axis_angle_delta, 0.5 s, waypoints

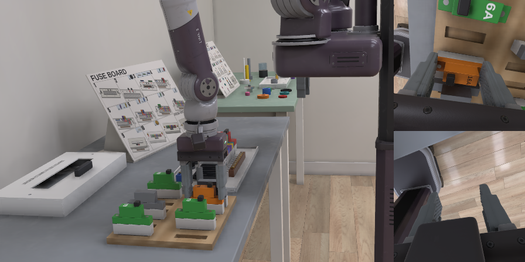R 185 -424 132, 0 0 -100, 0 -100 0, 58. L 216 418 62, 0 0 -100, 99 15 0, 61. Base. Camera -186 1347 427, 40 -89 -22, -92 -39 -6

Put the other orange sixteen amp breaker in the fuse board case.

right position: 0.0 0.0 0.0
left position: 0.4 0.0 -0.1; rotation: -0.05 0.92 -0.39 0.2; gripper: 3.4
base: 0.0 0.0 0.0
